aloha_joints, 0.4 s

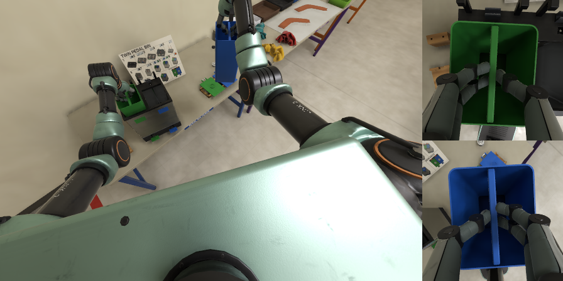R joints 64 0 64 -10 -105 104, 734 -271 574, 39 -16 -91, -31 -95 3, 4, tips 0 -9 145, 12 12 146, -12 12 146. L joints 46 0 55 -6 -77 103, 734 266 342, 39 11 -91, 23 -97 -2, 4, tips 0 11 145, 12 -11 146, -12 -10 147. Torso joints 944. Base. Camera 115 -17 922, 40 -11 -91, -27 -96 0
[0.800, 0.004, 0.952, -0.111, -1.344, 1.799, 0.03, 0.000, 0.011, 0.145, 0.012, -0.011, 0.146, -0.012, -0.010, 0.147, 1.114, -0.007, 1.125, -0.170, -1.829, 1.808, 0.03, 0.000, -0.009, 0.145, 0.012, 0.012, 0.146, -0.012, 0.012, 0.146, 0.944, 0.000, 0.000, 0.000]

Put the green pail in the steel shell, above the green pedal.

[0.792, 0.007, 0.942, -0.109, -1.326, 1.799, 0.00, 0.000, -0.010, 0.135, 0.012, 0.007, 0.137, -0.012, 0.008, 0.138, 1.113, -0.008, 1.128, -0.170, -1.831, 1.808, 0.00, 0.000, 0.010, 0.135, 0.012, -0.005, 0.138, -0.012, -0.006, 0.137, 0.944, 0.000, 0.000, 0.000]
